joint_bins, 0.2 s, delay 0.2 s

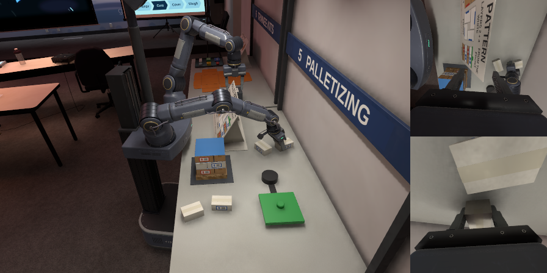R joints -13 84 4 44 -26 38 -5, 697 33 26, 32 20 -93, -53 85 0, 54. L joints -24 23 6 89 -20 79 -44, 435 76 362, 0 0 -100, 98 18 0, 66. Torso joints 583. Base. Camera 530 -1178 919, -18 80 -57, 98 17 -7

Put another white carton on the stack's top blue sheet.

128 110 133 145 123 132 129 102 128 128 128 127 128 129 128 152 127 128 128 128
